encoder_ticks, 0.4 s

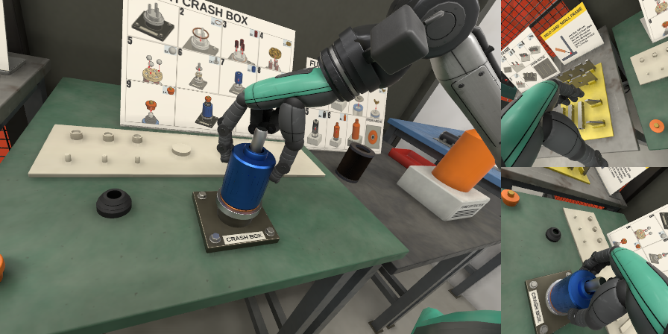R joints 89 95 -27 132 108 -81 16, 436 -271 108, 0 -1 -100, 90 44 -1, 53, tips 15 11 124, 24 80 126, 6 80 125, -10 42 56, -22 41 51. L joints 149 33 -64 99 92 -115 66, 469 83 285, 0 0 -100, -100 0 0, 96, tips 15 12 123, 21 -106 124, 4 -106 125, -13 -107 122, -28 -104 102. Torso joints 58. Base. Head -42 14. Camera 255 -63 266, 56 -65 -52, -61 -74 27
3060,3128,1740,3546,3272,1128,2235,53,15,11,124,24,80,126,6,80,125,-10,42,56,-22,41,51,3742,2422,1324,3173,3096,738,2800,96,15,12,123,21,-106,124,4,-106,125,-13,-107,122,-28,-104,102,58,0,0,2048,1571,2207

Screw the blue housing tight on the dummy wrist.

3073,2986,1786,3613,3058,895,2647,38,16,25,123,23,74,125,6,72,124,-10,43,56,-22,42,51,3741,2422,1324,3173,3096,738,2799,96,15,12,123,21,-106,124,4,-106,125,-13,-107,122,-28,-104,102,58,0,0,2048,1571,2207
